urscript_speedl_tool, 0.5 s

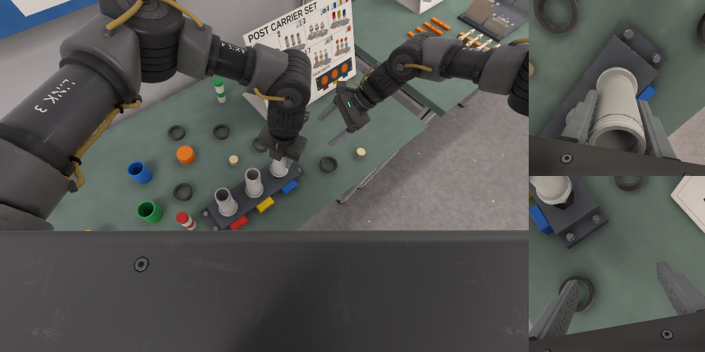R 193 618 439, -53 83 -13, -24 0 97, 85. L 45 605 325, 0 100 0, 89 0 -46, 41. Base. Camera 713, 0 91 41, 100 0 0

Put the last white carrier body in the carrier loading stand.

speedl(in_tool([0.000, 0.000, 0.000, 0.00, 0.00, 0.00]), a=5) # right
rq_move(58) # right
speedl(in_tool([0.001, -0.002, 0.031, 0.00, -0.01, 0.27]), a=5) # left
rq_move(252) # left
set_base([0.000, 0.000, 0.000])
